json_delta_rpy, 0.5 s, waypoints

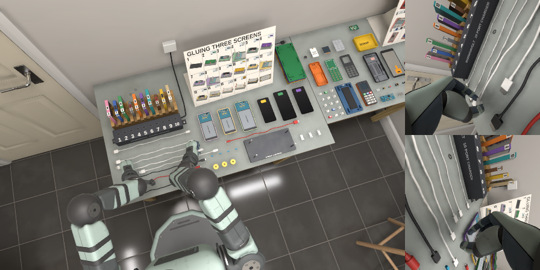R 504 -176 56, 0 -49 -87, 100 0 0, 9, tips 12 24 105, 13 54 106, 5 37 62, -8 34 56. L 502 151 36, 0 32 -95, -100 0 0, 5, tips 13 -27 104, 14 -50 105, 5 -38 53, -8 -36 47. Base. Camera 259 -100 1253, 25 -9 -96, -28 -96 2

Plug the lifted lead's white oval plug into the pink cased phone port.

{"right": {"position": {"x": 0.5, "y": 1.4, "z": -22.7}, "rotation": {"roll": -10.4, "pitch": 0.0, "yaw": -0.3}, "thumb": {"thumb_x": 0.0, "thumb_y": 0.7, "thumb_z": 0.0}, "index": {"index_x": -0.2, "index_y": 0.5, "index_z": 0.1}, "middle": {"middle_x": -0.6, "middle_y": -0.1, "middle_z": 0.1}, "ring": {"ring_x": -0.2, "ring_y": 0.7, "ring_z": -0.1}}, "left": {"position": {"x": -0.1, "y": -0.2, "z": 8.5}, "rotation": {"roll": -10.5, "pitch": 0.2, "yaw": 0.0}, "grip": 0.00, "thumb": {"thumb_x": 3.0, "thumb_y": -10.0, "thumb_z": -3.0}, "index": {"index_x": 1.1, "index_y": 9.0, "index_z": -3.0}, "middle": {"middle_x": 0.0, "middle_y": 0.0, "middle_z": -0.1}, "ring": {"ring_x": 0.0, "ring_y": 0.0, "ring_z": -0.1}}, "base": {"forward": -0.2, "left": -0.3, "turn_left": 0.0}}
